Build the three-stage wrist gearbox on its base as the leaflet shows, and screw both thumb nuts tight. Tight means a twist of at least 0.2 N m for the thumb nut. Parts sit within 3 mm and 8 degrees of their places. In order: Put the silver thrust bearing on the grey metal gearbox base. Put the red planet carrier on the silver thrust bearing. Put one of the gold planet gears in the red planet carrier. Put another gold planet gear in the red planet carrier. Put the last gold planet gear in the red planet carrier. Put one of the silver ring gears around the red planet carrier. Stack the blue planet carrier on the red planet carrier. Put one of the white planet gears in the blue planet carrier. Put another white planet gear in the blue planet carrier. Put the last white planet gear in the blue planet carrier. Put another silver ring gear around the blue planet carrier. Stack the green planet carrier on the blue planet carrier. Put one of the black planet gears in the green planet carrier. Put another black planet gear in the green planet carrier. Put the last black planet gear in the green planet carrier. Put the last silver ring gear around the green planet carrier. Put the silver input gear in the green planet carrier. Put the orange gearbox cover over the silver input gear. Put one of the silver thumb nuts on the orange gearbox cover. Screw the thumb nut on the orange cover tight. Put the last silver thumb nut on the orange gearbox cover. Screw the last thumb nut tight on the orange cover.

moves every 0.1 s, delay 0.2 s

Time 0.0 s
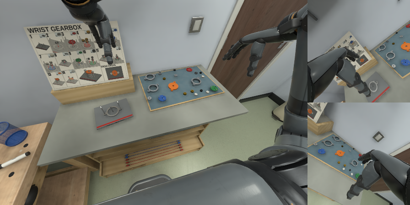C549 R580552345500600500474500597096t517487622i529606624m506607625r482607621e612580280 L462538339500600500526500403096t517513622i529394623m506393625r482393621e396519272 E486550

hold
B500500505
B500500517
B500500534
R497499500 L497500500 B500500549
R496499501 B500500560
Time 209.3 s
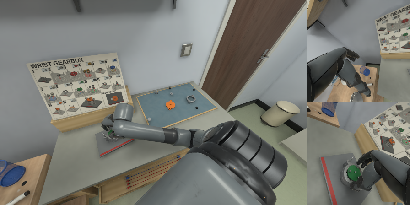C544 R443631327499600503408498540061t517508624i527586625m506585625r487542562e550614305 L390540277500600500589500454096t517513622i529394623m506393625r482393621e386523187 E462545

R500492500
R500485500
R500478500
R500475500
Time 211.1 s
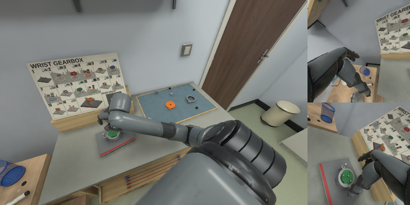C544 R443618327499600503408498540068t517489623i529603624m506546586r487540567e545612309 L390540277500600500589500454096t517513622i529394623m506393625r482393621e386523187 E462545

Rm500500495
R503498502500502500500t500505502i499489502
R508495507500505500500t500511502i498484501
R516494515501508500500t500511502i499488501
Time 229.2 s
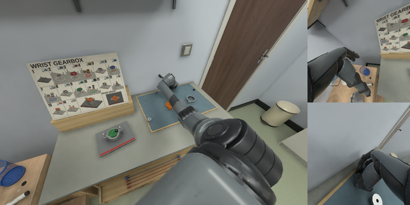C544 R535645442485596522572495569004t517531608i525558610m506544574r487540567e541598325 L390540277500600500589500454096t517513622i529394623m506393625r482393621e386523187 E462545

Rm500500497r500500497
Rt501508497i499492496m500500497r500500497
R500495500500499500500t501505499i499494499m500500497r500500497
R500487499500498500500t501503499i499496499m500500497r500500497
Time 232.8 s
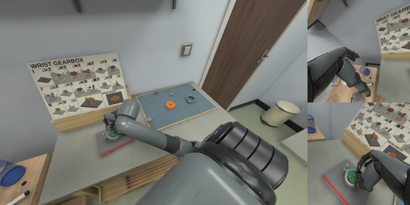C544 R444622322482597484423496564002t517532608i525557610m506545563r486542556e548620293 L390540278500600500589500454096t517513622i529394623m506393625r482393621e386523187 E462545

R500513499t502506498i499494496
R501506500t502505498
hold
hold
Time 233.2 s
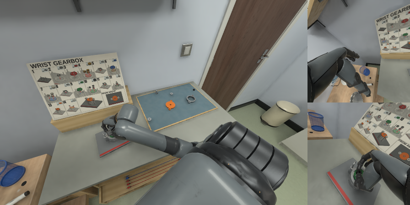C545 R442628320482597482419496559002t517532608i525557610m506545563r486542556e549620292 L390540277500600500589500454096t517513622i529394623m506393625r482393621e386523187 E462545

hold
R500501500
R500502500
R500504500
R500504500
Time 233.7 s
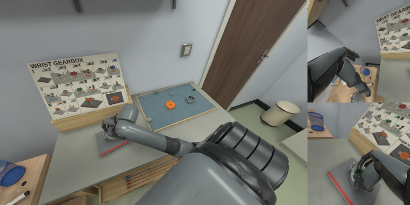C544 R442628320482597482419496559003t517531608i525557610m506545563r486542556e550620291 L390540277500600500589500454096t517513622i529394623m506393625r482393621e386523187 E462545

R500504500
R500504500
R501504500
R501503500
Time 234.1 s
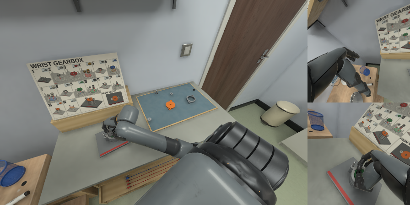C544 R442630320482597482419496559003t517531608i525557610m506545563r486542556e550620291 L390540277500600500589500454096t517513622i529394623m506393625r482393621e386523187 E462545

R500503500
R500503500
R500503500
R500500500t502507497i500493496
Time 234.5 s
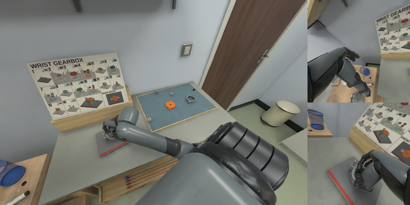C544 R442631320482597482419496559003t517531608i525556609m506545563r486542556e550620291 L390540277500600500589500454096t517513622i529394623m506393625r482393621e386523187 E462545

Rt502508497
hold
hold
hold
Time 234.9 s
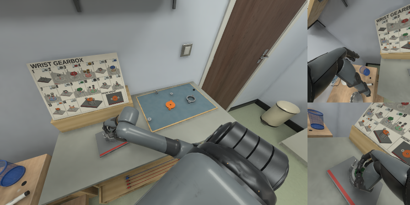C544 R442632320482597482419496559003t517531608i525556609m506545563r486542556e550620291 L390540277500600500589500454096t517513622i529394623m506393625r482393621e386523187 E462545

hold
hold
R502500500
hold
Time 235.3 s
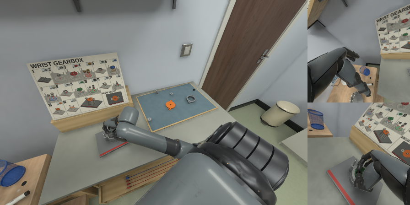C544 R442632320482597482419496559003t517531607i525556609m506545563r486542556e550620291 L390540277500600500589500454096t517513622i529394623m506393625r482393621e386523187 E462545

R501501499
Rt502505498i500494496
R499501499i500495497
R498500499
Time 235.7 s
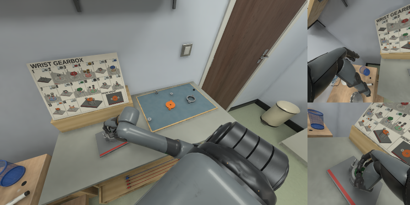C544 R442632320482597482419496559002t517532607i525557609m506545563r486542556e551620290 L390540277500600500589500454096t517513622i529394623m506393625r482393621e386523187 E462545

R498500500
R499501501
hold
R500500502
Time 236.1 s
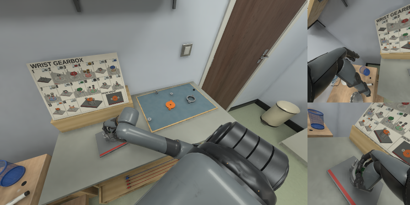C544 R442632320482597482419496559003t518531607i525557609m506545563r486542556e551620290 L390540277500600500589500454096t517513622i529394623m506393625r482393621e386523187 E462545

R501501502
R502501501
R502501500t500506498i499493496
R502501500t500507498
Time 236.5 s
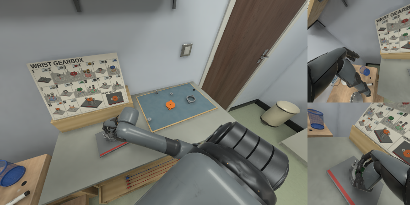C544 R442632320482597482419496559003t518531608i525557609m506545563r486542556e550620290 L390540278500600500589500454096t517513622i529394623m506393625r482393621e386523187 E462545

R501501500
hold
Rt502505498i500495497
hold
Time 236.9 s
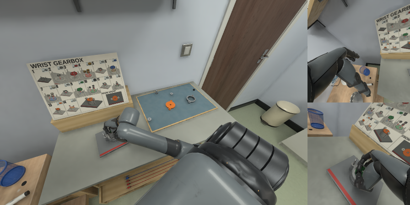C544 R442633320482597482419496559003t517531608i525556609m506545563r486542556e551620290 L390540277500600500589500454096t517513622i529394623m506393625r482393621e386523187 E462545

R500500500
hold
R499500499
hold
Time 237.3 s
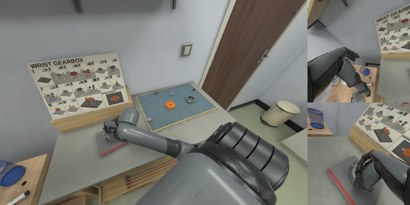C544 R442633320482597482419496559003t518531608i525556609m506545563r486542556e551620290 L390540277500600500589500454096t517513622i529394623m506393625r482393621e386523187 E462545

hold
hold
hold
hold
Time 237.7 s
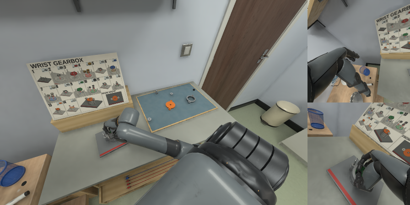C544 R442633320482597482419496559003t518531608i525557609m506545563r486542556e551620290 L390540277500600500589500454096t517513622i529394623m506393625r482393621e386523187 E462545

R499500500500503500500
R498500500500507500500
R497500500501511500500
R497500500501512500500
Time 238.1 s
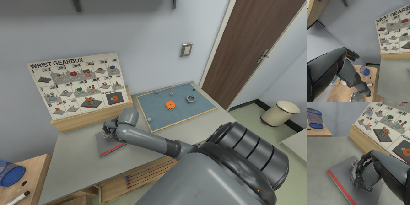C544 R442633320482597482421496561003t518531608i525557609m506545563r486542556e551620289 L390540277500600500589500454096t517513622i529394623m506393625r482393621e386523187 E462545

R497500500500512500500
R497500500500512500500
R497500501500512500500
R497500501500512500500
